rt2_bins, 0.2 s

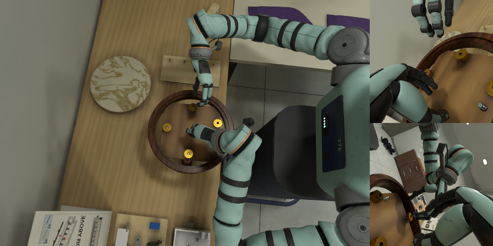R 462 -90 1078, 19 54 -82, -39 81 44, 39, tips 12 14 104, 20 65 105, 5 66 105. L 437 20 1031, 0 0 -100, -94 33 0, 36, tips 13 -15 104, 20 -64 105, 5 -64 105. Base. Camera 484 191 1841, 1 -25 -97, -99 -11 2

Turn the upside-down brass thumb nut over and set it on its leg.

0 126 128 137 155 120 123 131 128 128 128 128 128 128 128 128 128 121 119 129 128 128 101 141 128 128 128 128 128 128 128 128 128 128 128 128
